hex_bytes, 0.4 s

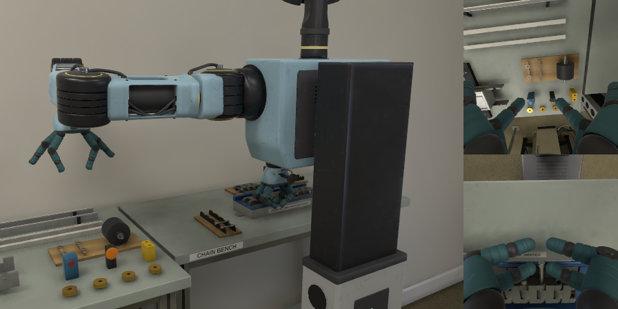R 133 455 1295, 0 100 -1, -85 0 -52, 12, tips 19 -14 109, 19 14 109, -19 14 109, -19 -14 109. L -384 262 1068, 0 100 0, 90 0 43, 112, tips 19 92 115, 19 -92 115, -19 -32 131, -19 31 132. Base. Camera 483, 0 22 98, 100 -1 0

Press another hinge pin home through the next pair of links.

85C8038048017E4805E59800800800800800800800800800800800800800800800800800800000800800800800800800800800800800800800800800800
